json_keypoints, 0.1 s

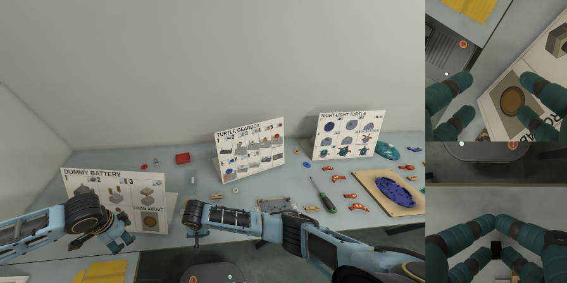R 288 43 36, 0 0 -100, -2 100 0, 0, tips 19 -7 129, 19 6 128, -19 12 131, -19 -12 131. L 272 293 161, 0 0 -100, 84 54 0, 41, tips 19 29 131, 19 -29 131, -19 -28 131, -19 29 131. Base. Camera 133 -4 743, 70 -6 -72, -8 -100 0
{"right": {"points": [288.5, 42.9, 155.5, 288.5, 33.0, 35.5, 288.2, 53.0, 35.5], "thumb": [18.6, -6.6, 128.9], "index": [18.6, 5.6, 128.2], "middle": [-18.6, 11.5, 130.5], "ring": [-18.6, -11.6, 130.5]}, "left": {"points": [271.4, 293.0, 281.4, 297.3, 309.6, 161.4, 245.7, 276.5, 161.3], "thumb": [18.8, 28.8, 131.1], "index": [18.6, -28.8, 130.8], "middle": [-18.6, -28.4, 130.6], "ring": [-18.6, 28.5, 130.7]}, "base": [0.0, 0.0, 0.000]}

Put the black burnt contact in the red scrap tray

{"right": {"points": [290.0, 38.7, 190.1, 290.0, 28.8, 70.1, 289.7, 48.8, 70.1], "thumb": [18.6, -2.5, 127.1], "index": [18.6, -0.8, 124.9], "middle": [-18.6, -2.0, 124.3], "ring": [-18.6, 1.9, 124.4]}, "left": {"points": [271.3, 293.0, 281.4, 297.5, 309.7, 161.4, 245.4, 276.3, 161.4], "index": [18.6, -28.9, 130.7], "middle": [-18.6, -28.6, 130.6], "ring": [-18.6, 28.4, 130.7]}, "base": [0.2, 0.0, 0.000]}
